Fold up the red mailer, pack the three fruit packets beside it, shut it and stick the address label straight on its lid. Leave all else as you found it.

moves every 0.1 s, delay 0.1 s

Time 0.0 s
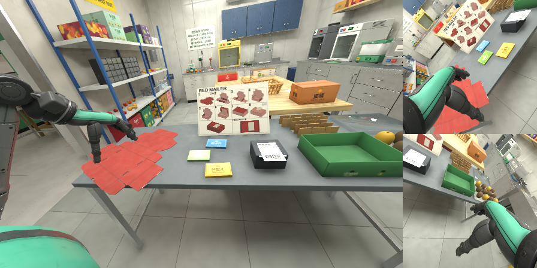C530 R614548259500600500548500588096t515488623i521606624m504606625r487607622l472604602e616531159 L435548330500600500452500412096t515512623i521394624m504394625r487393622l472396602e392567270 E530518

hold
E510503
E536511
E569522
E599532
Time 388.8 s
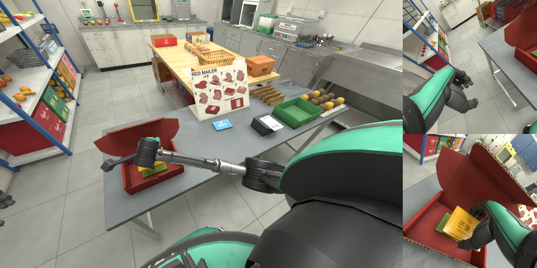C547 R455615325497600509456491590069t515501625i521585625m504585625r488585621l473583609e551590297 L378598270518598507547498411036t515479624i521428625m504427625r487427622l473425610e399552162 E472544

hold
R493513502
R487526504t501520500i500489500r499497500
R488536506e494503496
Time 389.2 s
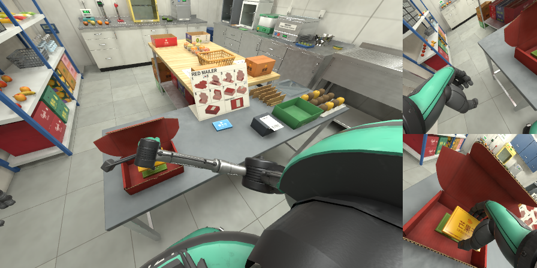C547 R454617326497600509457491590069t515501625i521585625m504585625r488585621l473583609e550590296 L378598270518598507547498412036t515479624i521428625m504427625r487427622l473425610e399552162 E472544

R494538507e499502497
R498534505
R500526502
R500515500
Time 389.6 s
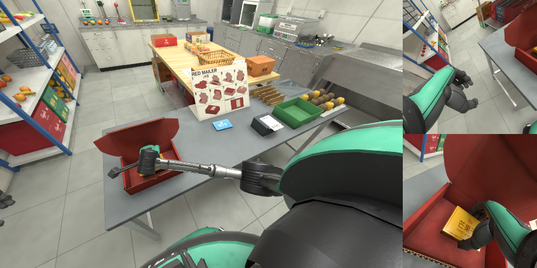C547 R451632328498600509456491590069t516501625i521585625m504585625r487585622l473583609e549591294 L378598270518598507547498412036t515479624i521428625m504427625r487427622l473425610e399552162 E472544

hold
hold
hold
R500500500
hold
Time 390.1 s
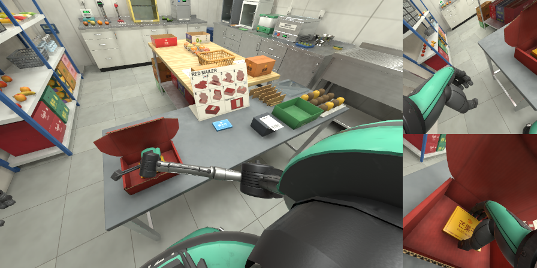C547 R451635328497600509456491590069t516501625i521585625m504585625r487585622l473583609e549592294 L378598270518598507547498412036t515479624i521428625m504427625r487427622l473425610e399552162 E472544

R500500500
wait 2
R500500500
Rt499520500
hold
Rt499514501i500492500m500496500r500498500
Rt500504500i500498500m500499500r500499500
Rt500499500i500501500m500501500r500501500l500501500
Rt500499500i500501500m500501500r500502500l500502500
Rt500499500i500502500m500502500r500502500l500503500
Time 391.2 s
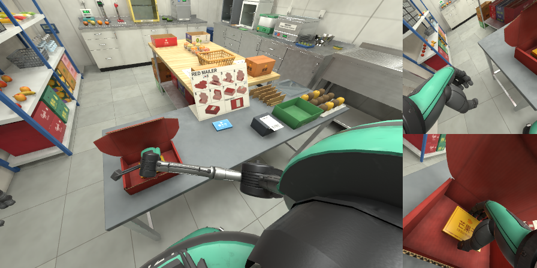C547 R451635328497600509456491590072t516499625i521586626m504586625r487586622l473583609e549592294 L378598270518598507547498412036t515479624i521428625m504427625r487427622l473425610e399552162 E472544

Rt500498500i500502500m500503500r500503500l500503500
Rt500494500i500509500m500508500r500508500l500508499
Rt500493499i500511500m500512500r500512500l500513496
Rt500496500i500510500l500512496
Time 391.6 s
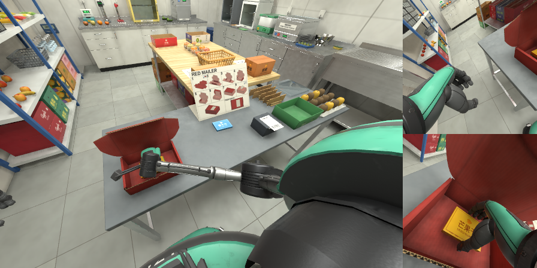C547 R451635328497600509456491590079t516496625i521590626m504590625r487590622l472588609e549592293 L378598270518598507547498412036t515479624i521428625m504427625r487427622l473425610e399552162 E472544

Rt499500500r501506500
R500497500t499502500
R501488500
R502476499
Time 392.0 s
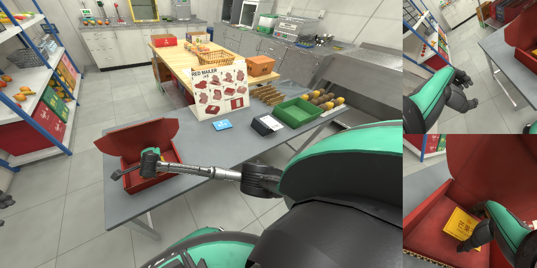C547 R451634328497600509456491590092t515494624i521600626m504600625r488601622l473598606e549592294 L378598270518598507547498412036t515479624i521428625m504427625r487427622l473425610e399552162 E472544

R506464495
R511459494
R519468499
R526480504e522495508
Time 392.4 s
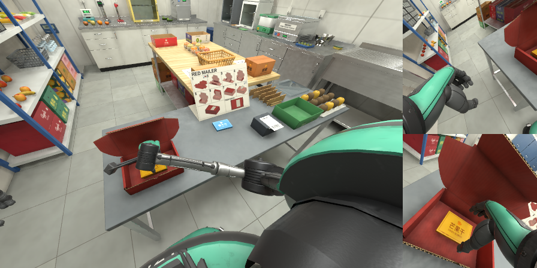C547 R454619327497600509457490590091t515494624i521600626m504600625r488601622l473598606e550591295 L378598270518598507547498411036t515479624i521428625m504427625r487427622l473425610e399552162 E472544

R529486507
R530487510
R534493514
R537498518499501499500
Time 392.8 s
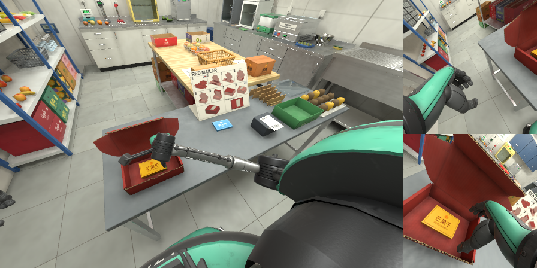C547 R465614329497600509457490590091t515494624i521600626m504600625r488601622l473598606e561589298 L378598270518598507546498411036t515479624i521428625m504427625r487427622l473425610e399552162 E472544

R539499521
R539499523498501499500
R539499522e536483502
R538499522499501500500e535480501
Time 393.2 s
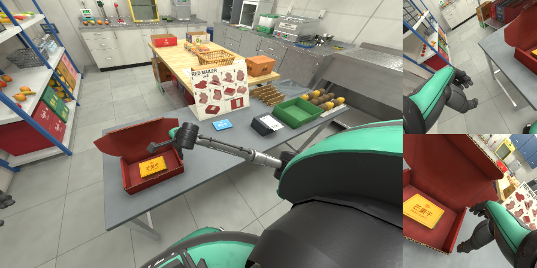C547 R483613339498600507458493590091t515494624i521600626m504600625r488601622l473598606e576584298 L378598270518598507547498411036t515479624i521428625m504427625r487427622l473425610e399552162 E472544

R538499521499501500500
R538499522499501499500
R535500527499501499500
R532501533498502499500
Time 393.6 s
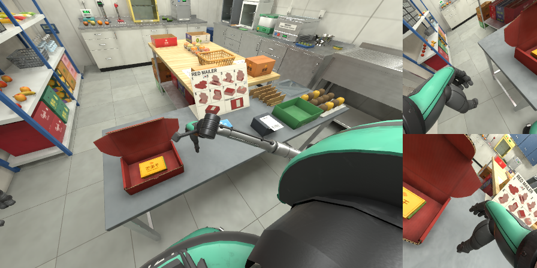C547 R499613349499600506459494591091t515494624i521600626m504600625r488601622l473598606e590576298 L378598270518598507547498412036t515479624i521428625m504427625r487427622l473425610e399552162 E472544

R531502536
R531502536499501499500
R531502535499501499500
R530502536499502499500
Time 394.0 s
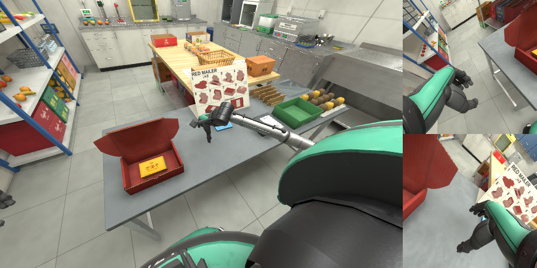C547 R513614364500600503460497592091t515494624i521600626m504600625r488601622l473598606e597569298 L378598270518598507547498412036t515479624i521428625m504427625r487427622l473425610e399552162 E472544

R529504538499502500500
R527505541499501500500
R526505543499501499500
R525506542499501499500
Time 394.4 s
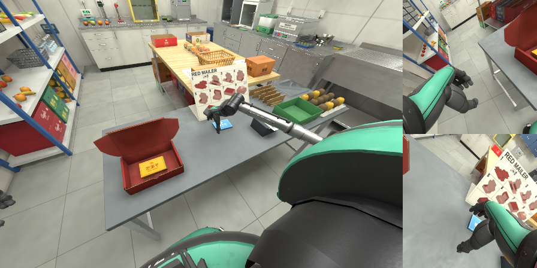C547 R523615378500600501462499592091t515494624i521600626m504600625r488601622l473598606e598566300 L378598270518598507547498412036t515479624i521428625m504427625r487427622l473425610e399552162 E472544

R525506542499502499500
R525506542499502499500
R525506542499501499500
R523506537499501499500
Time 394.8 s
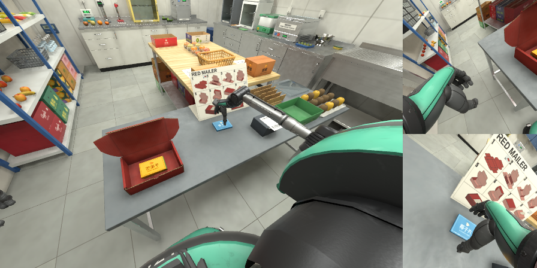C547 R534618397502600499464502593091t515494624i521600626m504600625r488601622l473598606e592566306 L378598270517598507547498412036t515479624i521428625m504427625r487427622l473425610e399552162 E472544

R514503522
hold
hold
hold
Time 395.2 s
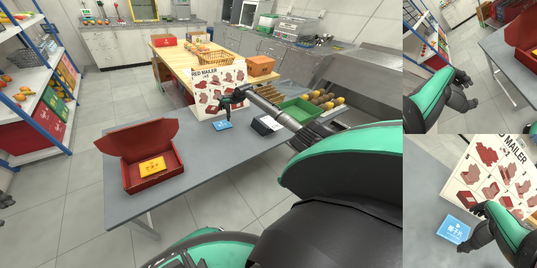C547 R541620407502600497464503593091t515494624i521600626m504600625r488601622l473598606e586566310 L378598270518598507547498412036t515479624i521428625m504427625r487427622l473425610e399552162 E472544

hold
R500503500
R499513499t500494499i500505499m500506500r500506500l499506497
R498524498500501500500i500506499
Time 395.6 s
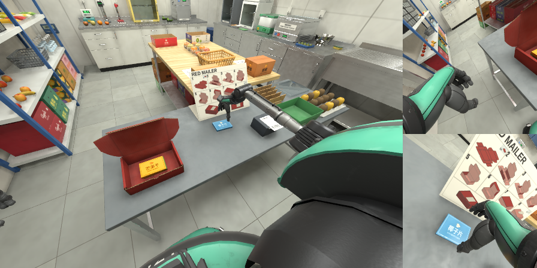C547 R541620407503600498465503593091t515494624i521600626m504600625r488601622l473598606e586566310 L378598270518598507547498412036t515479624i521428625m504427625r487427622l473425610e399552162 E472544

R498529497
R500529498500501500500
R500525499
R500520499
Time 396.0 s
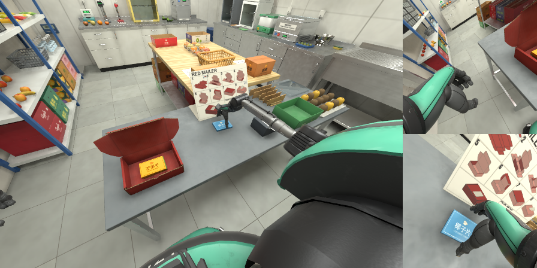C547 R540632406502600497466503594096t515488623i521605625m504606625r488607622l471604602e583570309 L378598270518598507547498412036t515479624i521428625m504427625r487427622l473425610e399552162 E472544

R499517499
R500516499
R500510500
hold
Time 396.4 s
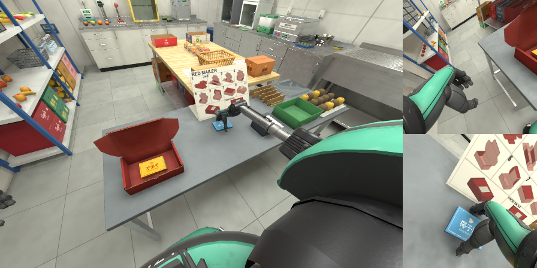C547 R540640406502600498466503594096t515488623i521604625m503606625r488607622l471604602e580572308 L378598270518598507547498412036t515479624i521428625m504427625r487427622l473425610e399552162 E472544

Rm501501500
hold
Rt500502501i500497501m501497500r500497500l501498501
Rt500505501i500495501m500495500r500495500l501497502
Rm500494500
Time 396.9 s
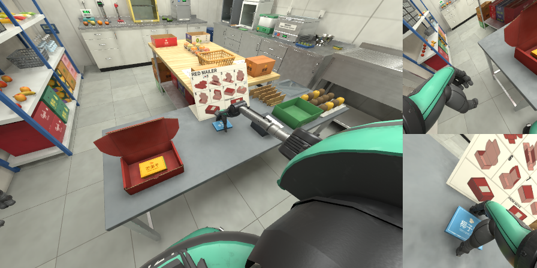C547 R540640406502600498466502594096t515489623i521603625m504605625r488605622l472603603e580572308 L378598270518598507547498412036t515479624i521428625m504427625r487427622l473425610e399552162 E472544

Rt500507501m500494501r500496500l500498501
Rm500494501r500496500l500496502
Rm500494500r500496500l500496502
Ri500508498m500495500r500496500l500495502
